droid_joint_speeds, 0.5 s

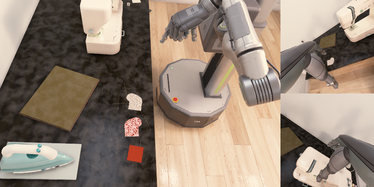R joints 118 -3 38 10 -113 35, 696 140 437, 0 0 -100, 100 0 0, 114, tips 18 -13 147, 25 124 148, 5 125 149, -15 125 145, -33 123 122. L joints 60 100 137 -71 104 -110, 369 398 298, -1 0 -100, -99 -15 1, 80, tips 18 13 147, 18 -119 149, 7 -52 88, -12 -48 78, -26 -46 71. Torso joints 460. Camera 575 1075 874, -8 -57 -82, -100 0 9

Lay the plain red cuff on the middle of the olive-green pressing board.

[0.00, 0.00, 0.00, 0.00, 0.00, 0.00, 0.00, 0.000, 0.000, 0.000, 0.000, 0.000, 0.000, 0.000, 0.000, 0.000, 0.000, 0.000, 0.000, 0.000, 0.000, 0.000, -0.01, -0.02, 0.01, -0.02, 0.01, 0.02, 0.29, 0.000, 0.000, 0.000, 0.000, 0.000, 0.000, 0.000, 0.000, 0.000, 0.000, 0.000, 0.000, 0.000, 0.000, 0.000, 0.000]
